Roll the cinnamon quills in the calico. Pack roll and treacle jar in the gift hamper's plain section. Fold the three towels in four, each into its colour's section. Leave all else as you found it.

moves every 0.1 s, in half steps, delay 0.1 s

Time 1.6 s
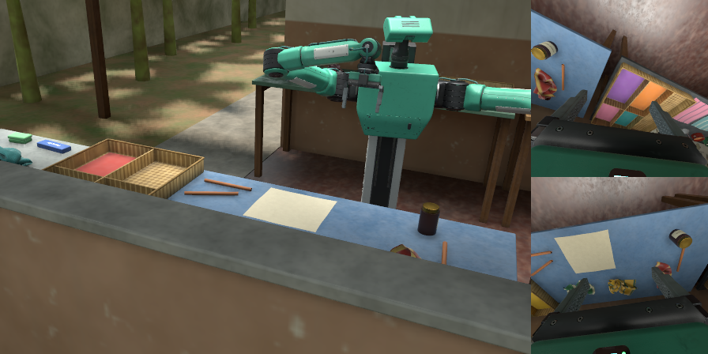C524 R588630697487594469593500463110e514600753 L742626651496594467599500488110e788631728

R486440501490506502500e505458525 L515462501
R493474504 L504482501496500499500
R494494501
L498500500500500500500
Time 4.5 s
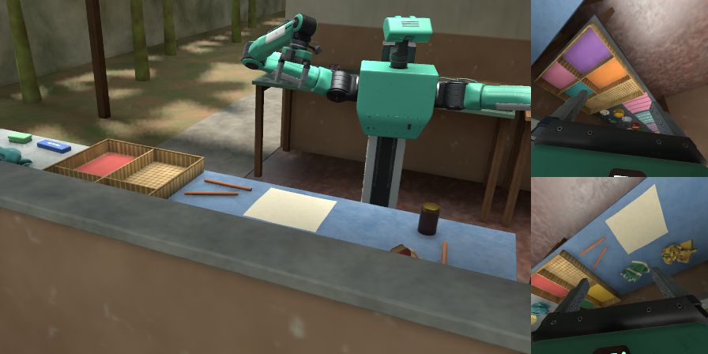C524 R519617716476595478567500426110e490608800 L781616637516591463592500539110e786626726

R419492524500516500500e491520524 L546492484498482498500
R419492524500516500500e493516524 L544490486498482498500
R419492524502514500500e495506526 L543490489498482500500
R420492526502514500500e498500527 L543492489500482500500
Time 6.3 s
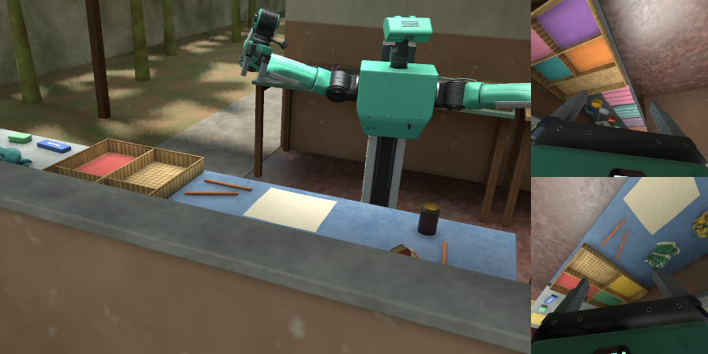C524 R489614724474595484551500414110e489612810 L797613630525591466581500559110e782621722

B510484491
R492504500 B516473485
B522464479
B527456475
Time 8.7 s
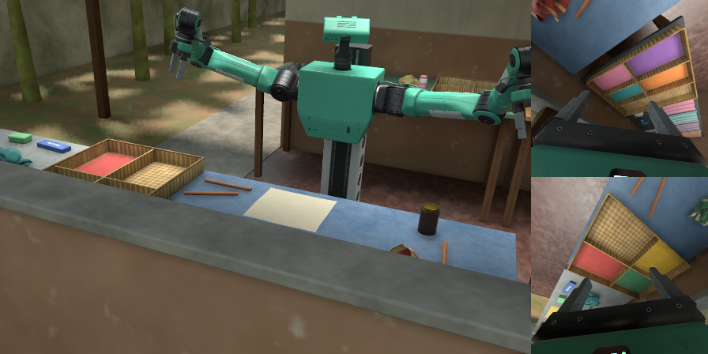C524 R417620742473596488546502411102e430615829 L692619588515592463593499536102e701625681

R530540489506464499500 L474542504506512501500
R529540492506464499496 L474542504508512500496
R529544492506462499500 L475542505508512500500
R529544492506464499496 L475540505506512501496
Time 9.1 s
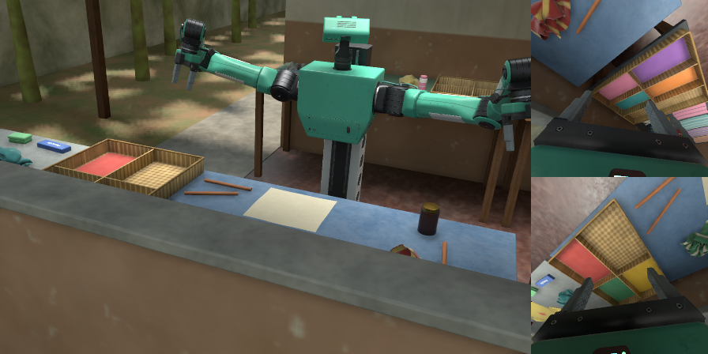C524 R423629739476596486569506428095e429619830 L686629588512594467596497528095e701629681

R529544492506464499500 L475542507506512501500
R530542489506464499496e500504502 L475544507507512503496
R532542489506464499500 L475544505507512503500e502512500
R532540489506462501496 L475544505508512500496
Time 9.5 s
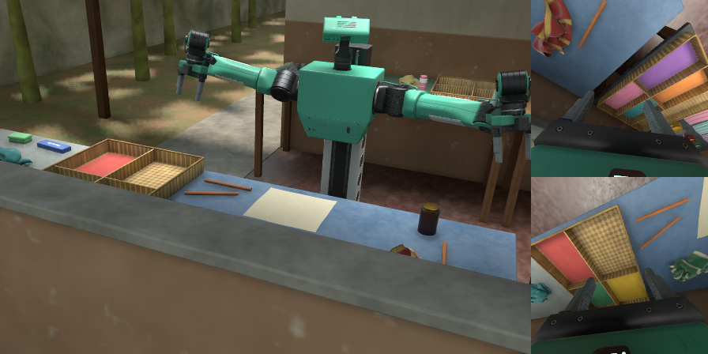C524 R429639737481597485586509450087e429621831 L680638589509595471598497519087e703633681

R528542490506464501500 L475542505506510501500
R527544490504464499496 L475544505506510501496
R528542490504464499500 L475542505506512501500
R531542491506464499497 L475542505506512501497
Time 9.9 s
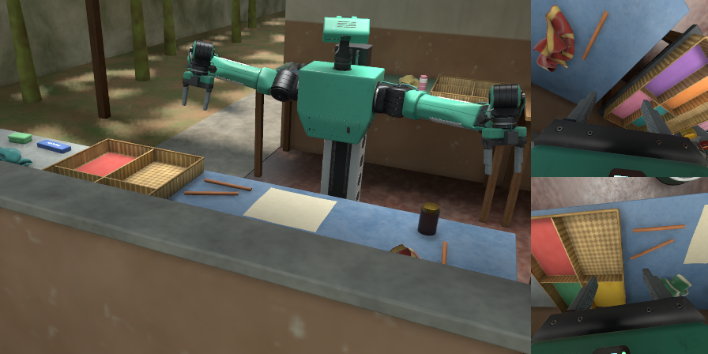C524 R436649734486598484597510476079e429623830 L675649590507597475599496510079e703636681

R531542491506464499500 L477544505506512501500
R531542491506462499496 L475544505508512500496
R528542490506462499500 L475542507508512500500
R528542488506464499496 L473542508506512501496
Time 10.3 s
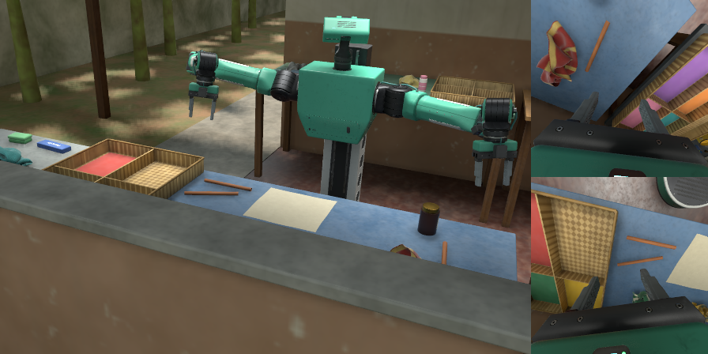C524 R442659731491598486599510505072e428624828 L669659590504598480600496501072e702639680

R530542489506464501500 L475542507506512501500
R531542491506464501496 L477542507506512501496e495508495
R529542494504464499500 L477542505506512501500
R529544494504464499496e498492482 L476542503506512501496
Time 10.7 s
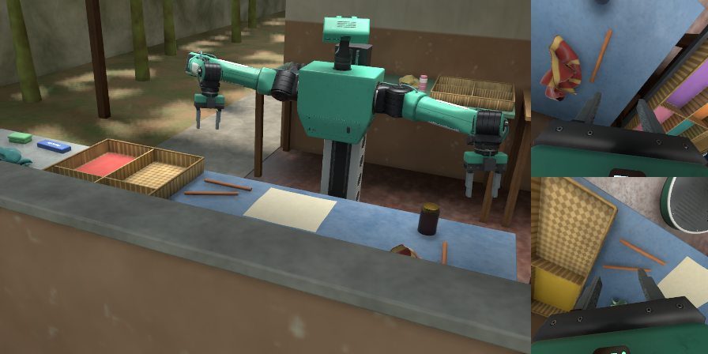C524 R449668728494599488594509533064e427624824 L664668592503599485600496491064e701642680

R527544494506464499500 L476542503506512501500
R525542495506464499496 L477542505508512500496
R527542492506464499500 L477544507508512500500
R529542492506464501497 L477540507506512501497
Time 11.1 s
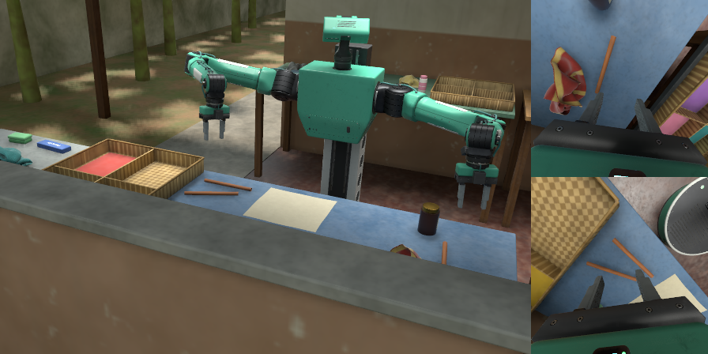C524 R455678727498600492581507558056e427623819 L658678592501600490598497482056e699645678

R531542491504464501500 L477540505506510501500
R533542491504462499496 L475540505506510501496
R531542491506462499500e501492459 L475542507506512501500
R527542492506464499496e501490457 L475542507506512501496e483512489
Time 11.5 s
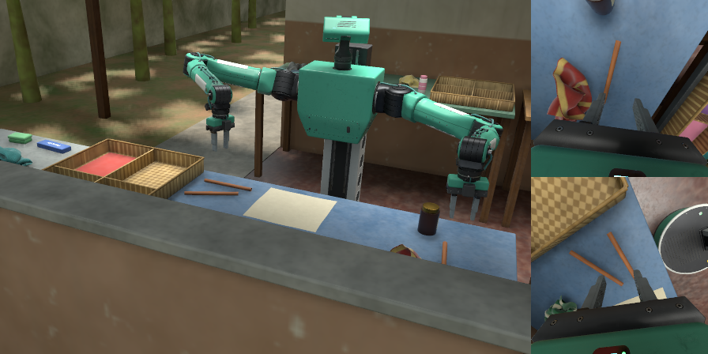C524 R461688724500600496562504578049e426622811 L653688593500600495596498474049e696649676

R527540492506464499500 L477542505506512501500
R525538493504466499500 L478536505506512501500
R516526497502480502500 L485524505
hold
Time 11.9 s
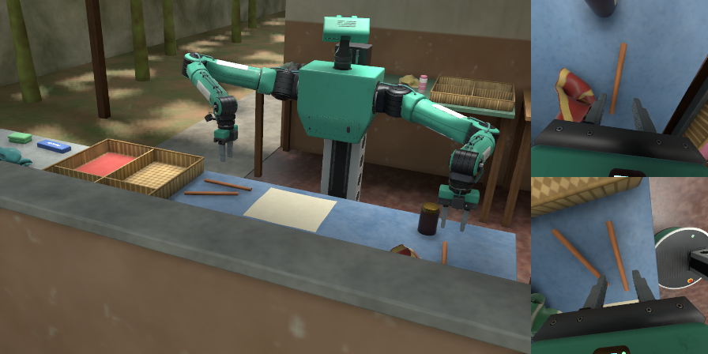C524 R467697722500600500540500592045e427621803 L648697594500600500594500465045e693651675

R501498504500500500500
hold
R500504500500500498503 L500502500500500500503
R500530500 L500530498
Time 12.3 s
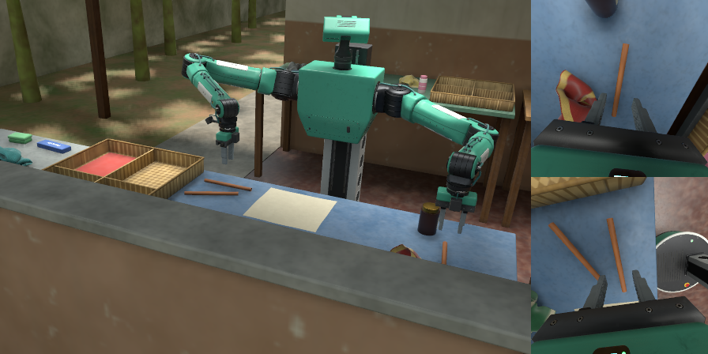C524 R467697722500600500539500592047e426621803 L648697594500600500594500465045e693651675

R500558500500500500494 L499558496500500500494
R500572500 L499572496
R500572498 L499574496500498500494
R500572498e497542478 L498574498
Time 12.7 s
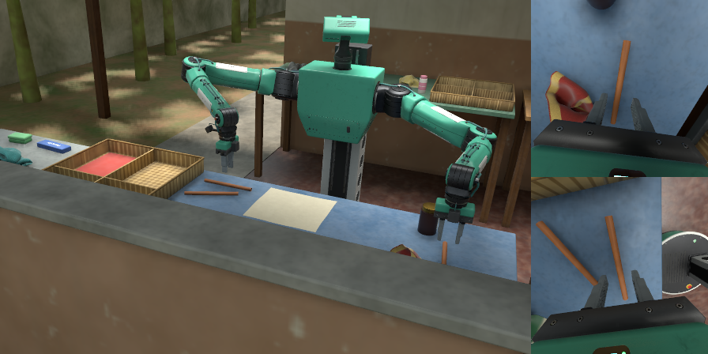C524 R467710721500600501539499592042e426626799 L648710593500600501594500465040e692656674

R500568498e496546482 L498566498e487520495
R500542500 L500538498
R500512502498500500503 L500510500
hold
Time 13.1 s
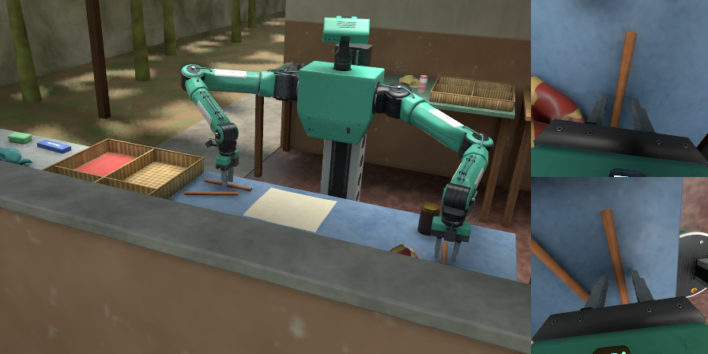C524 R467722720500600500539499592042e425633797 L647722592500600501594500466040e690659674

R501498504500500500495
R500498502
hold
hold
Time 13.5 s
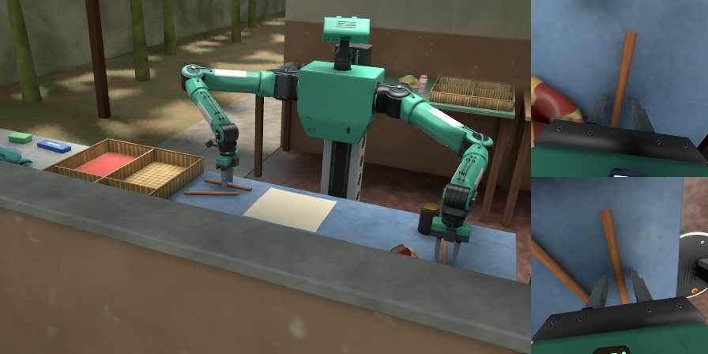C524 R467722721500600500539500592040e426633797 L647722592500600501594500466040e690659674

hold
hold
hold
R498498502
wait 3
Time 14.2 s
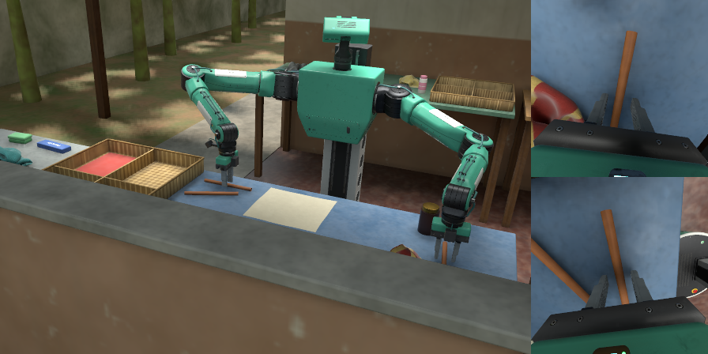C524 R467722721500600500539500592040e425633797 L647722592500600501594500466040e690659674

R500500502 L498500502
R502504502 L498502502
R502508500 L500504502
R502508500 L500504500
R502506502 L498504500
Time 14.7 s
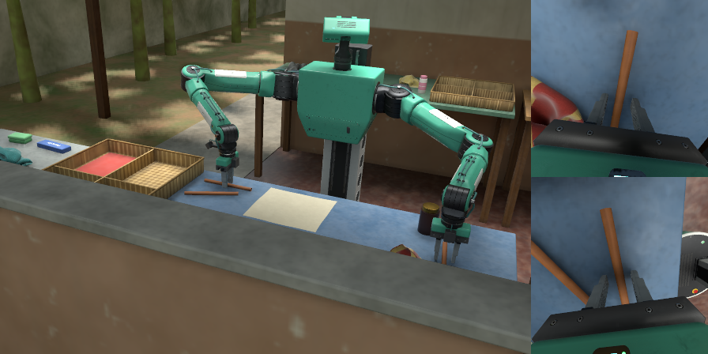C524 R467723720500600500539500592040e426633796 L647723592500600501594500466040e690660674

R502506502 L498504502
R500506502500498500500 L499504504
R501506504 L499504504
R501506504 L500504502498500500500
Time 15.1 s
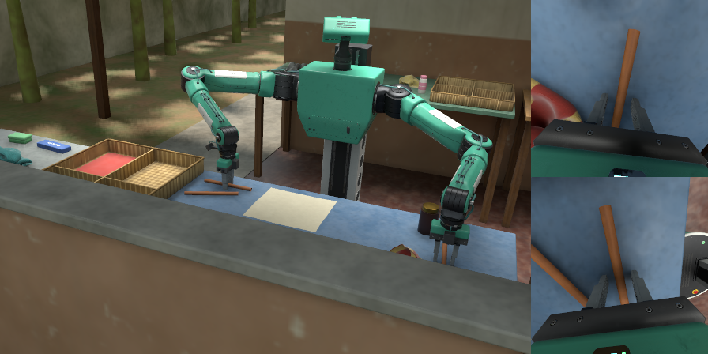C524 R467725721500600500538500592040e426634796 L647724592500600501594500466040e690660674

hold
R500498502 L500498502500500500500
hold
hold
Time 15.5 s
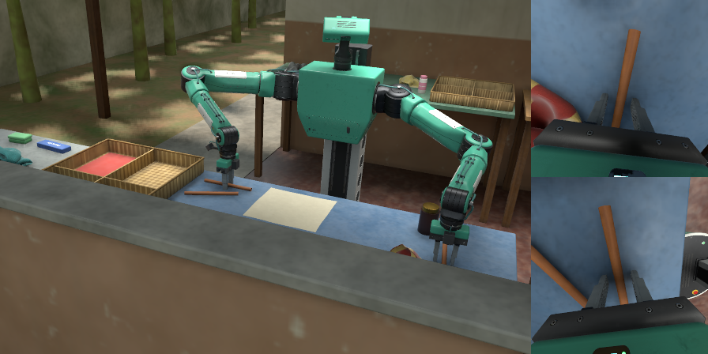C524 R467725721500600500538500592040e426634796 L647725592500600500594500466040e690660674

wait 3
R500498502500500500497 L498498500500500500497
L500496500
R500498502500500500497 L500496500500500500497
L500496502
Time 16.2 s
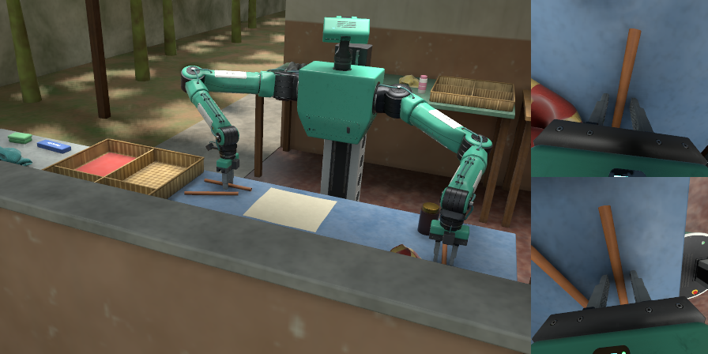C524 R467725721500600501538499592034e426634796 L647724592500600500594500466034e690660674

R500498502498500500497 L498496502498500500497
hold
R500500502500500500497 L500498502500500500497
hold
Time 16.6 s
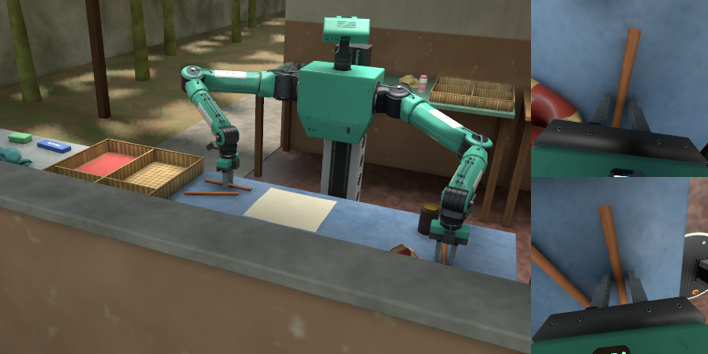C524 R467725721500600500538500592028e426634796 L647724592500600500594500466028e690660674

R500498500500500500497 L500498502500500500497
hold
R500498502500500500497 L500496502500500500497
hold
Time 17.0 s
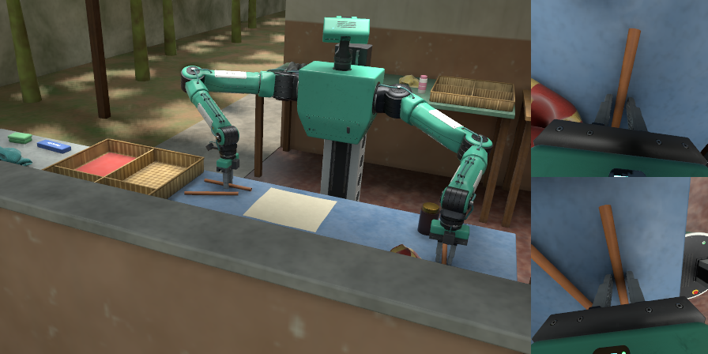C524 R468725720500600500538500592022e426634796 L647724592500600500594500466022e690660674

R498498502500500500497 L500498502500500500497
hold
R500498502500500500497 L500498502500500500497
hold
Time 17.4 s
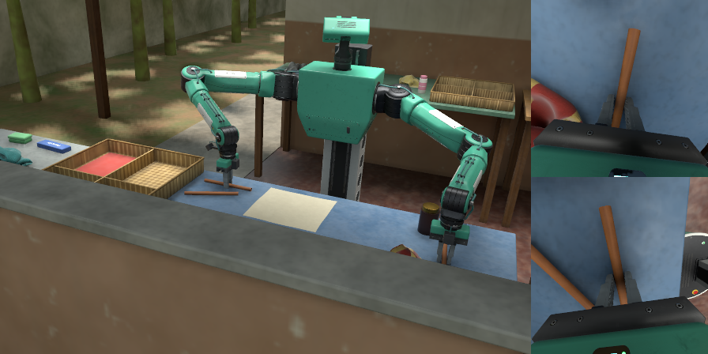C524 R467724721500600500538500592017e426634796 L647724592500600500594500466017e690660674

R500500502500500500497 L500498502500500500497
R500498502
L500496502
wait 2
L500498502
hold
R502492500 L500488502
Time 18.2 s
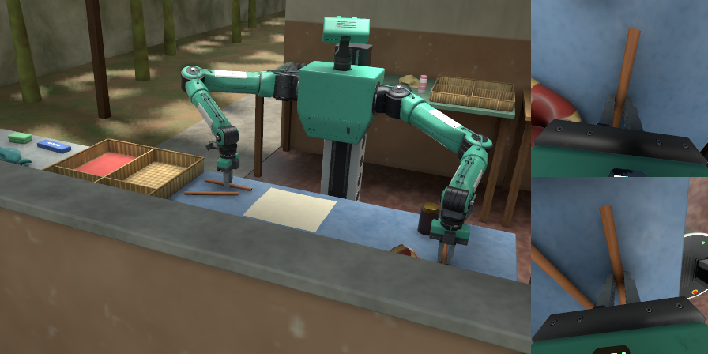C524 R467724721500600500538499592016e426634796 L647724592500600500594500466016e690660674

R505474497 L500460502
R509460496498500500500 L503438503
R509456496 L501430504
R517458494 L497426507498502498500
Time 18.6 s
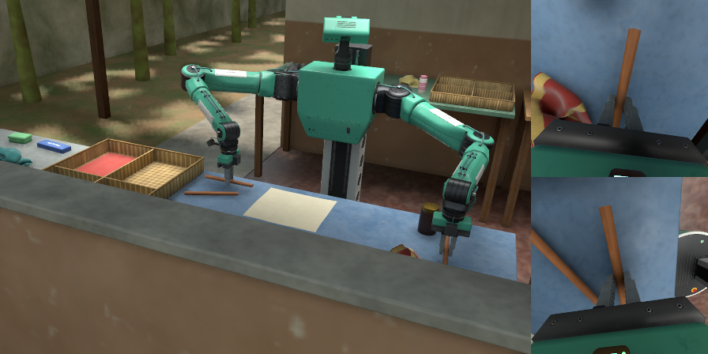C524 R469717719500600500538500592016e426632797 L647713592500600500594500466016e691657674

R536468486500502500500 L493420516500504498500
R553478480e511482446 L489414523500508500500
R559482481e514482442 L487412525500508500500
R558486483e514486444 L484428530502512500500e506472501
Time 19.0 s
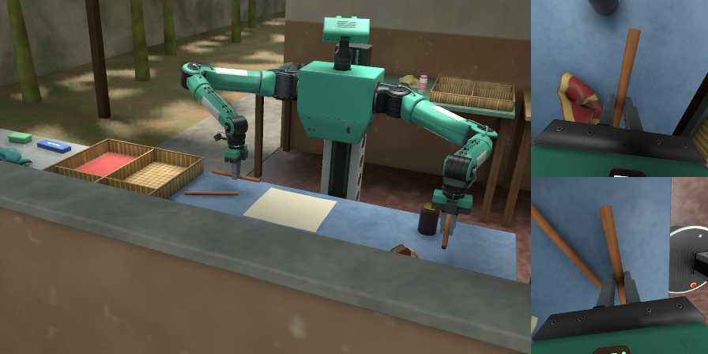C524 R479712715500600500539500592016e428628788 L645695596500600499592499462016e694651675

R553494482 L472458539502522500500
R551500481 L458488544500530500500
R551504479 L454500543500532500500
R549502481 L454500541500532502500
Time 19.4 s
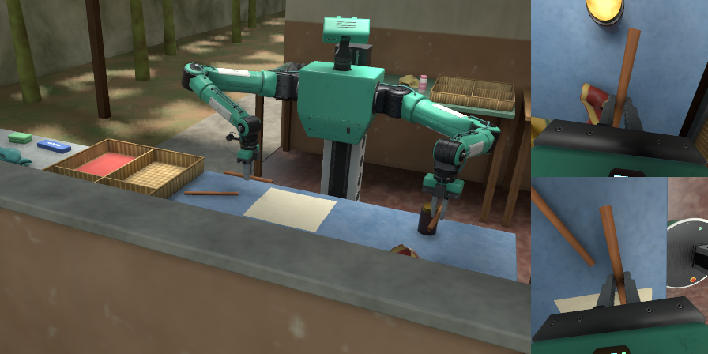C524 R491712711500600500539500592016e431627776 L637690604501600499583499444016e695649676

R550500483 L456500544500534502500
R550500483e523496446 L457500548500534500500
R550502483500502500500e524494448 L457498546502532500500
R549502481e527498447 L454498545502532500500
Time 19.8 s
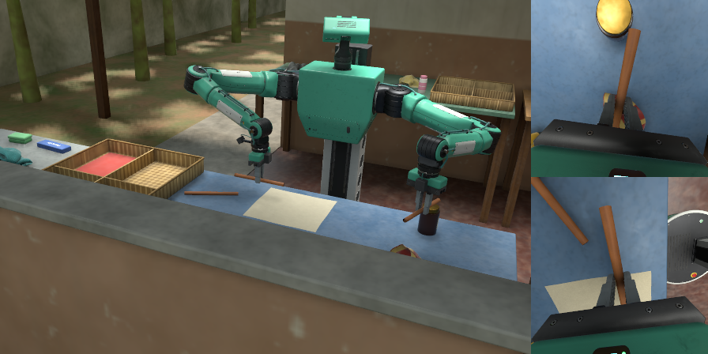C524 R502712707500600500540500592016e436626764 L627691614500600499566500425016e696650676

R549502479e528502449 L454496545500532500500
R549500479e528502451 L455494547500532500500
R551500481e530504450 L455496549500534500500
R549500481e531504452 L455498547500534500500
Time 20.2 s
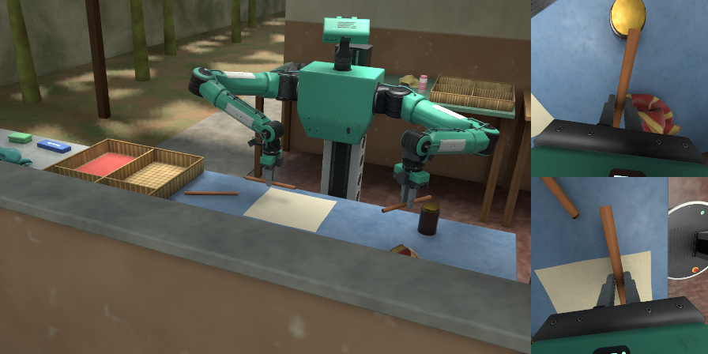C524 R513713702500600500540500592016e442626753 L618690623500600499545499411016e694651675

R547500480e531502454 L455498547500532502500
R547502480 L457500546500532502500
R549502481 L456500544500532500500
R549502481 L454500545502532500500
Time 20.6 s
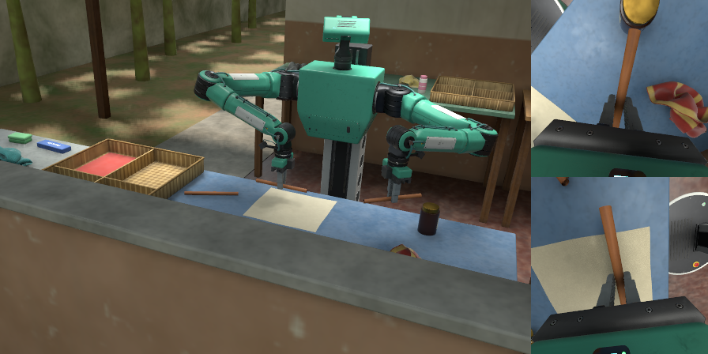C524 R523713697500600500540500592016e449627743 L608691633500600499522499402016e691651673

R549500481 L453498547502534500500
R543504482 L457498546500534500500
R532514489e529508471 L460506543500532500500
R523524493 L464514541500532500500
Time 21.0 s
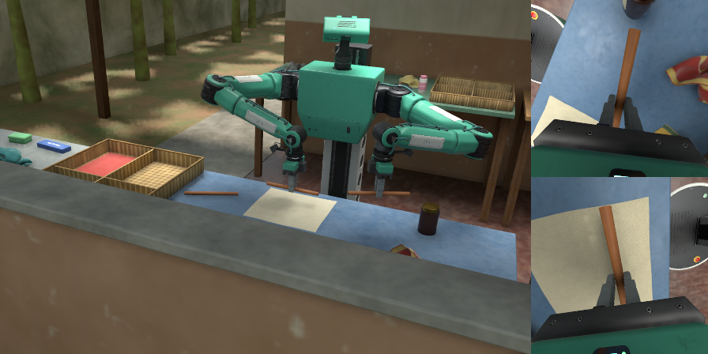C524 R533715693500600500540500592016e457628736 L599692642500600500496500400016e686652671

R521526493 L466516540500534500500
R516522497 L471512535500530500500e482502492
R508516498 L479508525500522500500
R500510502 L487502517500514500500
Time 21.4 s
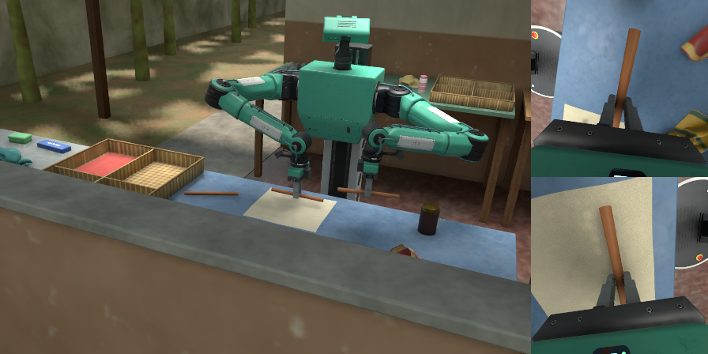C524 R536720691500600500540500592016e460631732 L593695649500600500474500403016e682653669

R498508502 L491504514500512502500
R498506502 L490502512500510502500
R500506502 L492502512500510500500
R500506502 L493504514500512500500
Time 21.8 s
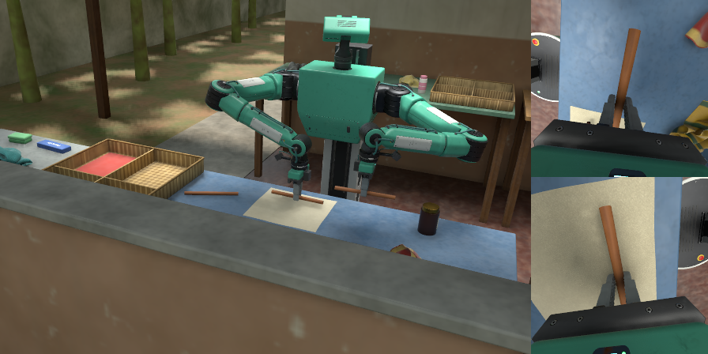C524 R536722691500600500540500592016e460633732 L591696651499600500466500406016e682654669

R500506502 L490504512500512500500
R498504502 L492502510500510500500
R498502502 L495502507
hold
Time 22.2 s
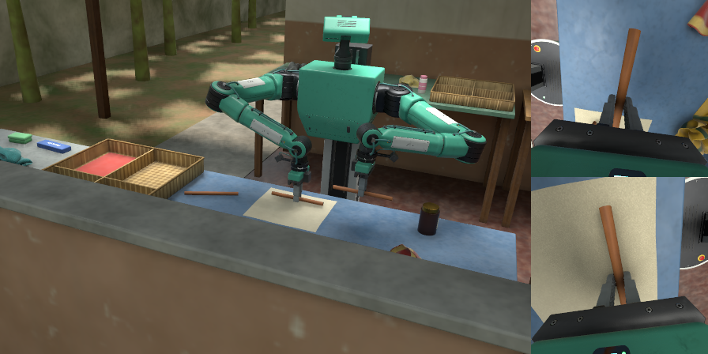C524 R536724691500600500540500592016e460633732 L589697653499600500460500408016e681655668

L498498502
hold
R498498502500500500508
hold
hold
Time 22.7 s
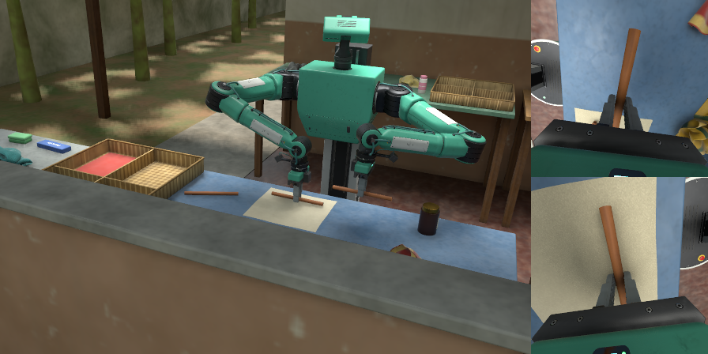C524 R536724691500600500540500592024e460633732 L589697653499600500460500408016e681655668

R500498502
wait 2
R498478502 L500496502500500498500
R498458502500500500505
R498450502 L501496504498500498500
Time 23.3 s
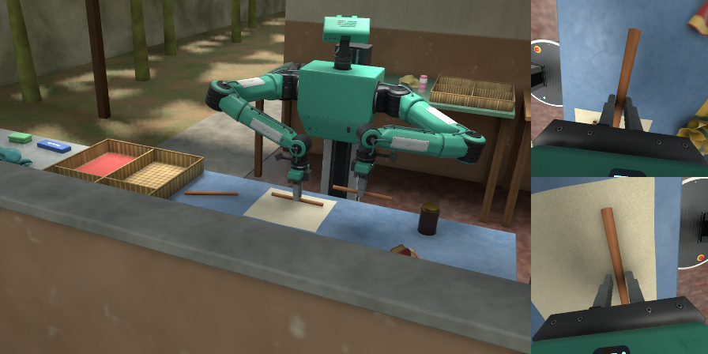C524 R536719691500600500540500592029e460631733 L589697653500600500460500408016e680655668

R493454506 L499498504
R464468506500496498500e473480528 L479502515
R430484507500490498500 L455508526
R414492510500488500500 L443510531
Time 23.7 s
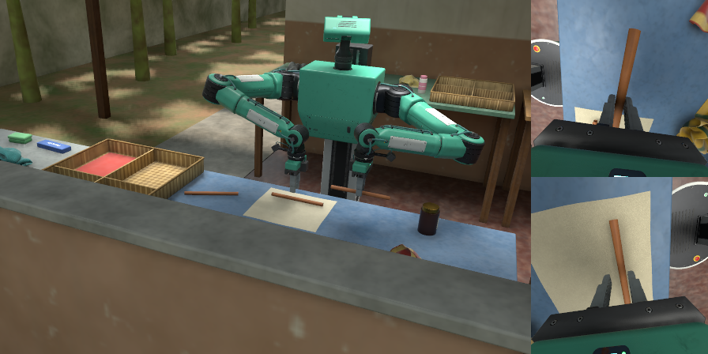C524 R528712692500600500536500593029e454627739 L585698656500600499460500408016e676656666

R411492513500488500503 L442510533
R415492514500488500500 L444512533e445508483
R417492512500488500500e457496558 L446512532500500500500e443506484
R415492512500488502500e461494557 L447512530
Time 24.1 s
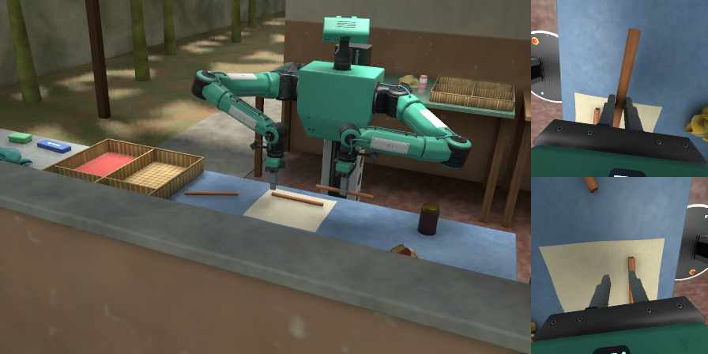C524 R509711694501600500528500596032e443626753 L572701662501600499460500408016e664658663

R415492512500490502504e464500559 L447512530
R417490512500490500500e468502558 L447512530
R417490512500488500500e470502558 L448512532
R417490512498488502500 L446508532
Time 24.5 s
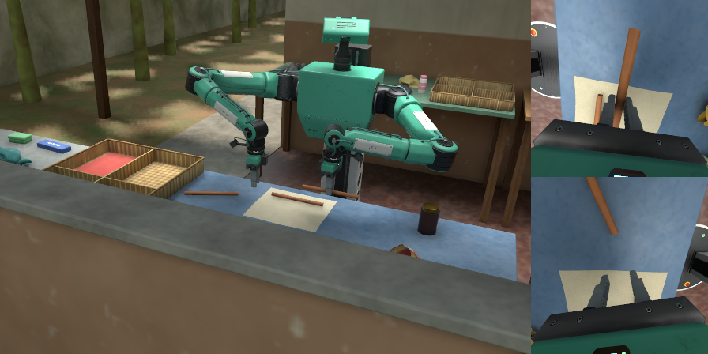C524 R490709697501600500519500598036e435626767 L560704669501600500460500408016e652660661

R419494513500488502504 L448510532
R418494510500488500500 L448512534
R417494506500488500500 L448514534
R418504508500488500500e488506537 L442522533
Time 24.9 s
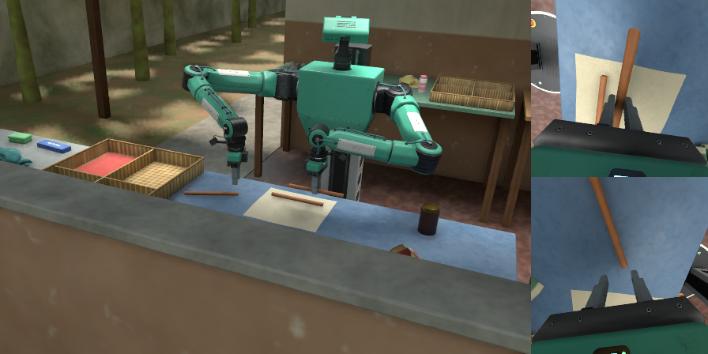C524 R472708699501600500510500600040e430628778 L548707676501600500460500408016e639663661

R420514507500486502500e490508531 L435530532
R421518503498486502500e491514524 L434532535
R425524504500486500500e494516518 L439532532
R453544502500490500500e498520500 L463540520
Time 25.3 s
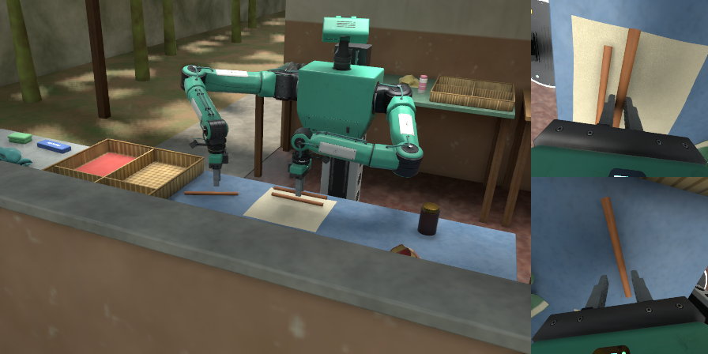C524 R454713700501600500499500600040e428630785 L534714683501600499460500408016e624667663

R485562499e501524487 L491546508
R504546499e502520483 L504534499
R504522501 L506520499
R503510503 L502510502
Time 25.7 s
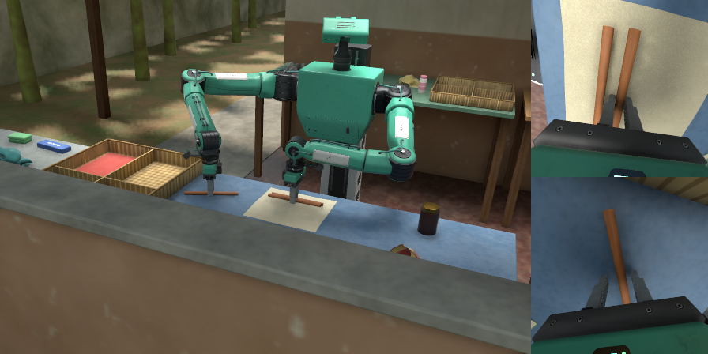C524 R452723699500600500497500600040e428634784 L533722683501600499460500408016e623671664

R503510503 L501510504
R502504502
hold
hold
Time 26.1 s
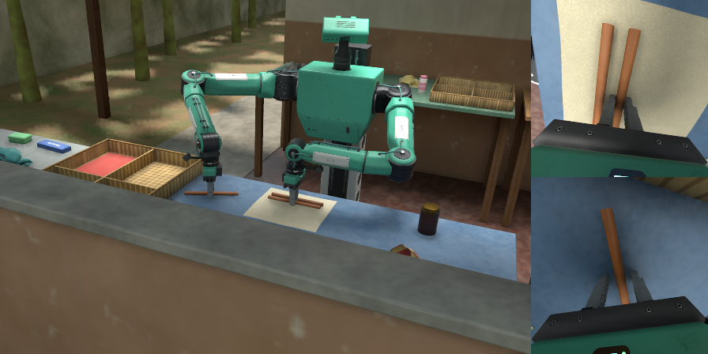C524 R452724700500600500498500600040e428635784 L533723684501600499460500408016e623672664

hold
hold
L504498499
R504498501 L506498499
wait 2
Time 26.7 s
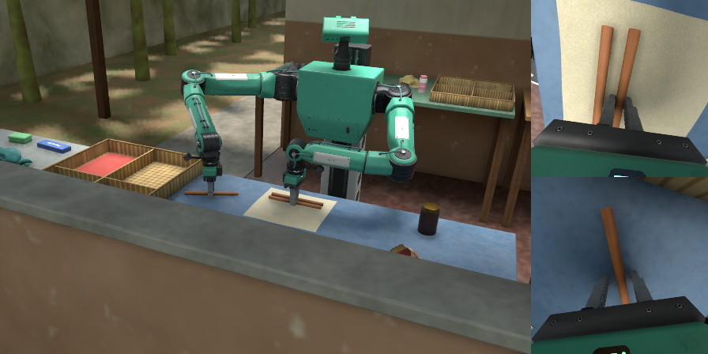C524 R453724700500600500498500600040e428635783 L533723683501600499460500408016e624672664

R502496500
hold
R502498502500500500497 L502500502500500500507
R502498502
R502498502500500500497
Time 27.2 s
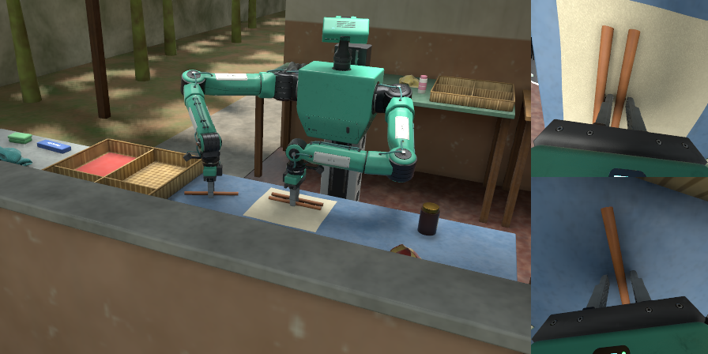C524 R452724700501600500498500600037e428635783 L533723684501600499460500408023e624672664

hold
R502498502500500500497
hold
R502496502500500502497
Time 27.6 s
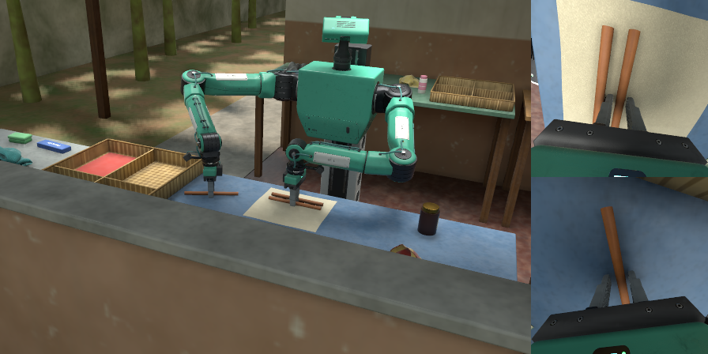C524 R453724700501600500498500600031e428635783 L533723684501600499460500408023e624672664

hold
R502498500500500500497
hold
R502498502498500500497
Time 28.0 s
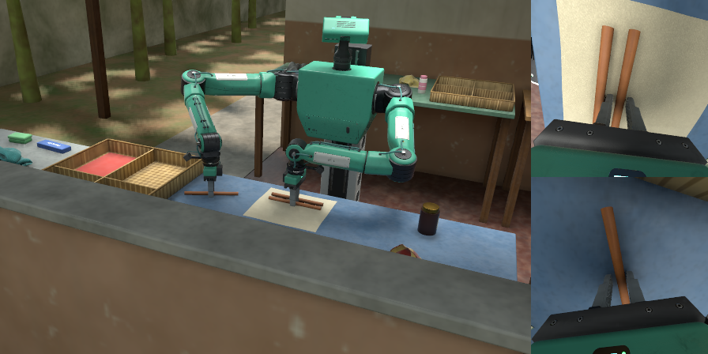C524 R452724700500600500498500600025e428635783 L533723684501600499460500408023e624672664

hold
R502496502500500500497
hold
R502498500500500500497
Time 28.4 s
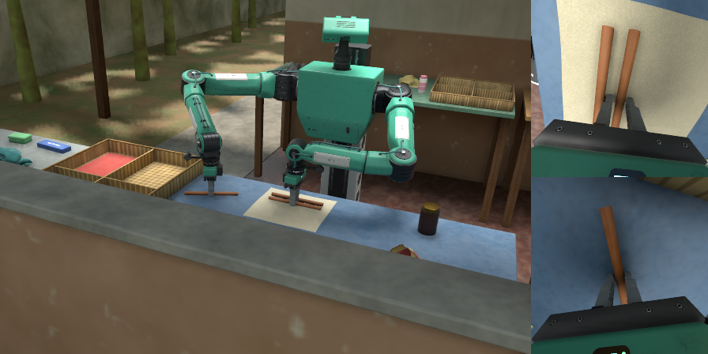C524 R453724700500600500498500600019e428635784 L533723684501600499460500408023e624672664

hold
R502498502500500500497
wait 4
R502492502 L502492500
R505462503500500502500 L500460500
R513434503500502502500 L504428499502500502505
